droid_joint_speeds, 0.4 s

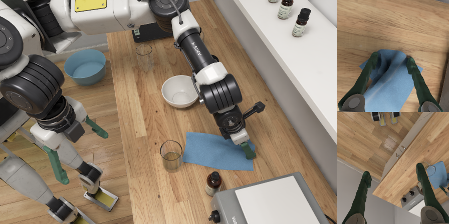R joints 157 1 -97 102 -75 37 -167, 433 17 274, 0 0 -100, 0 100 0, 124. L joints 126 27 -121 71 -68 -7 2, 732 392 20, 27 28 -92, 73 -68 0, 80. Torso joints 456. Camera 792 -105 828, -36 48 -80, 85 53 -6

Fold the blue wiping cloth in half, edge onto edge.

[0.00, 0.00, 0.00, 0.00, 0.00, 0.00, 0.00, 0.00, 0.00, 0.00, 0.01, 0.04, -0.01, -0.03, 0.04, 0.48, 0.000]
